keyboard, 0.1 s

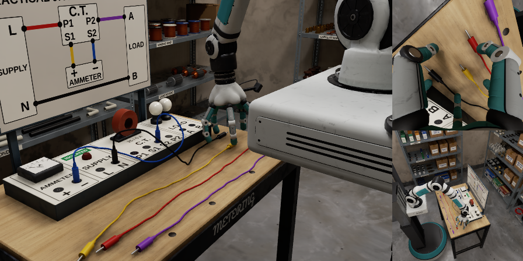R 100 435 1100, 13 99 -9, -58 0 -81, 123, tips 0 -69 147, 66 -21 147, 41 56 147, -41 56 147, -66 -22 147. Base. Camera 1267, 0 36 93, 100 1 0

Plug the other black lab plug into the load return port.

> d2 f1 s1
